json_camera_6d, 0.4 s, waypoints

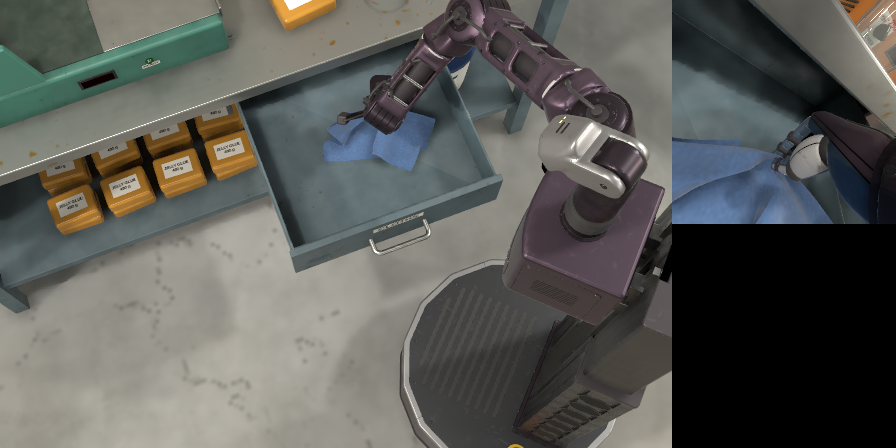R 85 -239 2014, 3 31 95, 4 -95 31, 0, tips 12 32 104, 18 43 106, 3 42 105, -11 38 103, -23 40 92. Camera 2571, -3 -31 -95
{"arm": {"position": [0.085, -0.239, 2.014], "rotation": [-0.999, -0.026, 0.043, 0.038, -0.950, 0.309], "gripper": 0.000, "thumb": [0.012, 0.032, 0.104], "index": [0.018, 0.043, 0.106], "middle": [0.003, 0.042, 0.105], "ring": [-0.011, 0.038, 0.103], "little": [-0.023, 0.040, 0.092]}}

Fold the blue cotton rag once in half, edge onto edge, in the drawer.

{"arm": {"position": [0.086, -0.241, 2.018], "rotation": [-0.999, -0.024, 0.043, 0.036, -0.947, 0.318], "gripper": 0.000, "thumb": [0.014, 0.045, 0.100], "index": [0.017, 0.037, 0.103], "middle": [0.003, 0.039, 0.104], "ring": [-0.010, 0.038, 0.103], "little": [-0.023, 0.040, 0.092]}}
